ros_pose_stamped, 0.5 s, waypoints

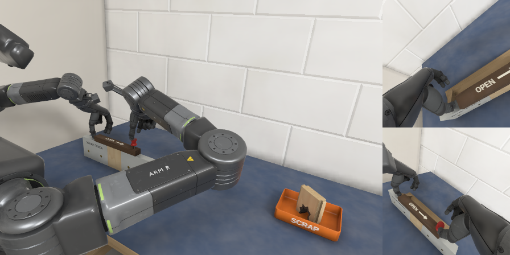R 506 -3 161, 0 30 -95, 95 29 9, 23, tips 15 20 124, 15 73 125, 6 43 74, -10 40 66, -22 39 60. L 530 203 100, -1 0 -100, -100 -1 1, 46, tips 15 -16 125, 24 -77 125, 6 -77 125, -10 -40 66, -21 -39 59. Base. Camera -100 -565 498, 81 46 -35, 52 -85 7
right_pose: {position: {x: 0.5063, y: -0.0031, z: 0.1606}, orientation: {x: -0.583, y: -0.799, z: -0.123, w: 0.088}}
right_gripper: {position: 0.0228}
right_thumb: {thumb_x: 0.0153, thumb_y: 0.0204, thumb_z: 0.1243}
right_index: {index_x: 0.0152, index_y: 0.0732, index_z: 0.1254}
right_middle: {middle_x: 0.0064, middle_y: 0.0433, middle_z: 0.0739}
right_ring: {ring_x: -0.0097, ring_y: 0.0404, ring_z: 0.0660}
right_little: {little_x: -0.0216, little_y: 0.0387, little_z: 0.0600}
left_pose: {position: {x: 0.5304, y: 0.2030, z: 0.0996}, orientation: {x: 0.712, y: -0.702, z: -0.001, w: 0.004}}
left_gripper: {position: 0.0462}
left_thumb: {thumb_x: 0.0148, thumb_y: -0.0161, thumb_z: 0.1250}
left_index: {index_x: 0.0240, index_y: -0.0772, index_z: 0.1254}
left_middle: {middle_x: 0.0060, middle_y: -0.0773, middle_z: 0.1252}
left_ring: {ring_x: -0.0097, ring_y: -0.0399, ring_z: 0.0658}
left_little: {little_x: -0.0211, little_y: -0.0390, little_z: 0.0594}
base: {forward: 0.0000, left: 0.0000, turn_left: 0.000}

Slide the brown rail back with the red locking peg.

right_pose: {position: {x: 0.5263, y: 0.0031, z: 0.1506}, orientation: {x: -0.583, y: -0.799, z: -0.118, w: 0.089}}
right_gripper: {position: 0.0231}
right_thumb: {thumb_x: 0.0152, thumb_y: 0.0207, thumb_z: 0.1243}
right_index: {index_x: 0.0151, index_y: 0.0738, index_z: 0.1251}
right_middle: {middle_x: 0.0064, middle_y: 0.0433, middle_z: 0.0741}
right_ring: {ring_x: -0.0097, ring_y: 0.0407, ring_z: 0.0659}
right_little: {little_x: -0.0214, little_y: 0.0386, little_z: 0.0600}
left_pose: {position: {x: 0.5310, y: 0.2045, z: 0.1078}, orientation: {x: 0.713, y: -0.701, z: -0.001, w: -0.001}}
left_gripper: {position: 0.0428}
left_thumb: {thumb_x: 0.0151, thumb_y: -0.0196, thumb_z: 0.1251}
left_index: {index_x: 0.0239, index_y: -0.0764, index_z: 0.1253}
left_middle: {middle_x: 0.0059, middle_y: -0.0774, middle_z: 0.1252}
left_ring: {ring_x: -0.0098, ring_y: -0.0408, ring_z: 0.0652}
left_little: {little_x: -0.0208, little_y: -0.0391, little_z: 0.0595}
base: {forward: -0.0003, left: 0.0002, turn_left: 0.000}
